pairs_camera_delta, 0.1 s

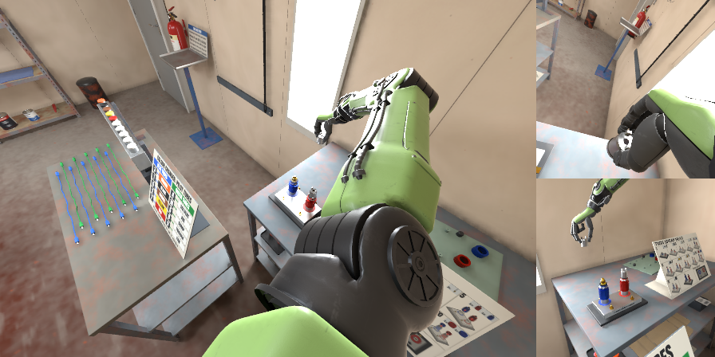R 224 -176 874, 0 64 77, -40 -70 59, 23, tips 14 26 124, 23 64 125, 6 64 126, -10 43 56. Base. Head -52 50. Camera 1691, 0 -64 -77

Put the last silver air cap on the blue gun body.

position x=+2 y=+0 z=-1 rotation rx=+0.1 ry=-0.1 rz=+0.1 grip=-15 thumb thumb_x=+0 thumb_y=+8 thumb_z=-1 index index_x=+0 index_y=-4 index_z=-1 middle middle_x=+0 middle_y=-4 middle_z=-1 ring ring_x=+0 ring_y=+0 ring_z=+0 | base forward=+0 left=+0 turn_left=+1.2
